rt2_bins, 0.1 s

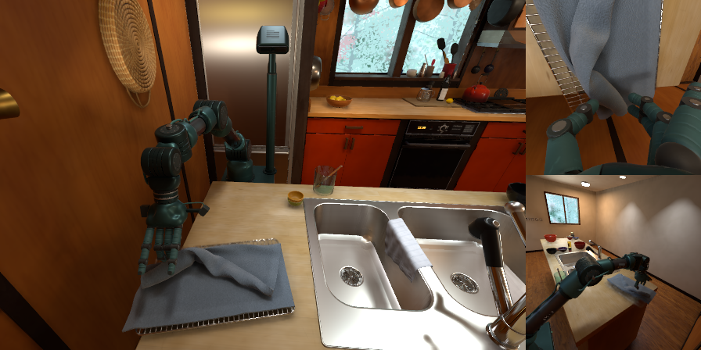R 783 -64 1040, 26 2 -97, 96 7 26, 45, tips 0 -32 144, 35 103 129, 12 31 146, -12 31 146, -35 102 129. Camera 1212 213 1552, -85 -5 -52, -7 100 0

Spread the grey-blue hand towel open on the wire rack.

0 121 137 124 128 137 122 162 128 128 128 128 128 128 128 128 128 128 128 128 128 128 128
